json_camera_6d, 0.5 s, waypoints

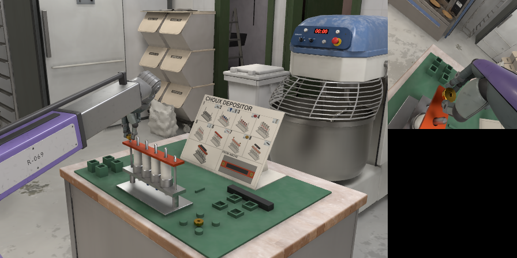R -228 21 1430, 0 95 30, -62 -23 75, 22, tips 15 27 122, 24 64 123, 6 65 123, -8 29 64, -16 31 56. Base. Camera 1550, 0 -95 -30
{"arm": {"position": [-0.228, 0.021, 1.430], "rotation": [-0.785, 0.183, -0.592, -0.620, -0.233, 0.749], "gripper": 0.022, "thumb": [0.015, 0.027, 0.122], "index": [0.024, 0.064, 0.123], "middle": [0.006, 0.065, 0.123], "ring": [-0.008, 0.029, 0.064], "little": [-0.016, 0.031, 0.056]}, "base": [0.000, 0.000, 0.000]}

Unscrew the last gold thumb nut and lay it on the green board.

{"arm": {"position": [-0.219, -0.014, 1.412], "rotation": [-0.807, 0.175, -0.565, -0.591, -0.239, 0.770], "gripper": 0.007, "thumb": [0.018, 0.043, 0.116], "index": [0.022, 0.056, 0.121], "middle": [0.006, 0.057, 0.120], "ring": [-0.008, 0.029, 0.063], "little": [-0.016, 0.031, 0.057]}, "base": [0.000, 0.000, 0.000]}
